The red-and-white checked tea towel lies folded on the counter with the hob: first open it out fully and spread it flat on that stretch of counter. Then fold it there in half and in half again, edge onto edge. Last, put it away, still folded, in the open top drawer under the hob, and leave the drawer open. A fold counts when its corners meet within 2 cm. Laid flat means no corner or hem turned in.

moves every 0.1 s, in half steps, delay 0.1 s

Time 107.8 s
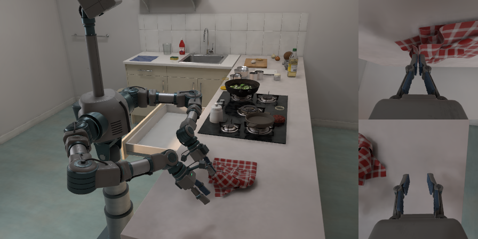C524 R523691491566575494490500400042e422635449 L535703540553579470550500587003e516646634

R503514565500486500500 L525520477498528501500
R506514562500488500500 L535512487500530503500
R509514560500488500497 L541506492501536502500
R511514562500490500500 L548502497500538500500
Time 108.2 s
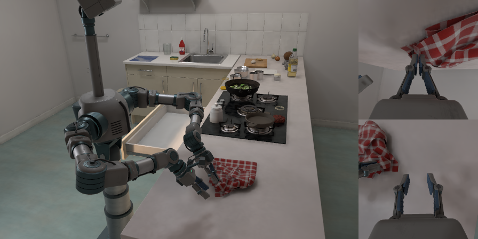C524 R524695504567575501500500400042e430637453 L540708534544581460568499574003e516646635

R512514563500490500500 L554500500498538501500
R513514565499490498500e543508525 L558498502498536501500
R511514562499490498500e543508528 L554498503500534500500
R505508541500494500500e529504519 L533496501499522498500
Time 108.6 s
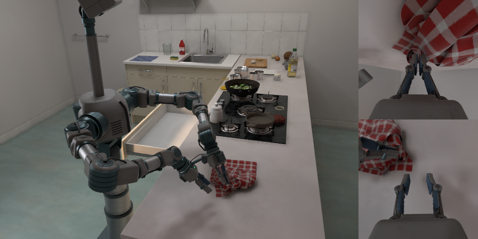C524 R527700519566574506509500400039e439639458 L553709533529581449587500550003e517646637

hold
hold
L497494502
hold
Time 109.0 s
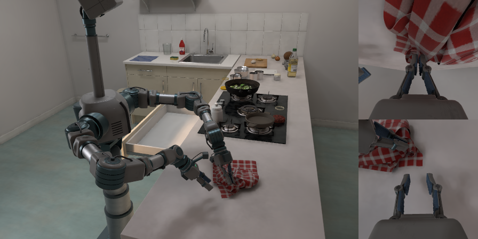C524 R528700520566575506510500400039e440639458 L555708533528581448589500546003e517646637

hold
hold
R500498500
hold
